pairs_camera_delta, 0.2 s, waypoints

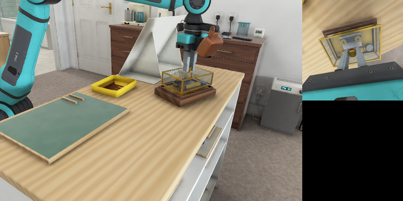R 139 -122 799, -5 90 42, 78 -23 58, 21. Camera 334, 5 -90 -42

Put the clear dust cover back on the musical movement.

position x=-1 y=+9 z=+3 grip=-9
